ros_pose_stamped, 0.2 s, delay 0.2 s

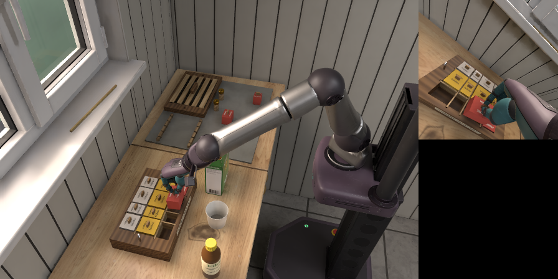R 593 316 133, 0 0 -100, 100 1 0, 0, tips 16 39 124, 17 55 125, 6 45 63, -10 43 56, -22 42 51. Base. Camera 283 984 1052, 20 -70 -69, -96 -27 -1
pose: {position: {x: 0.5927, y: 0.3159, z: 0.1334}, orientation: {x: 0.703, y: 0.711, z: 0.001, w: 0.002}}
gripper: {position: 0.0000}
thumb: {thumb_x: 0.0159, thumb_y: 0.0390, thumb_z: 0.1240}
index: {index_x: 0.0170, index_y: 0.0551, index_z: 0.1253}
middle: {middle_x: 0.0063, middle_y: 0.0448, middle_z: 0.0626}
ring: {ring_x: -0.0099, ring_y: 0.0431, ring_z: 0.0556}
little: {little_x: -0.0218, little_y: 0.0418, little_z: 0.0509}
base: {forward: 0.0000, left: 0.0000, turn_left: 0.000}

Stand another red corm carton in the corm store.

pose: {position: {x: 0.5939, y: 0.3141, z: 0.1278}, orientation: {x: 0.715, y: 0.698, z: 0.013, w: 0.016}}
gripper: {position: 0.0004}
thumb: {thumb_x: 0.0174, thumb_y: 0.0490, thumb_z: 0.1207}
index: {index_x: 0.0182, index_y: 0.0451, index_z: 0.1215}
middle: {middle_x: 0.0063, middle_y: 0.0448, middle_z: 0.0625}
ring: {ring_x: -0.0100, ring_y: 0.0433, ring_z: 0.0552}
little: {little_x: -0.0215, little_y: 0.0418, little_z: 0.0509}
base: {forward: 0.0000, left: 0.0001, turn_left: 0.000}
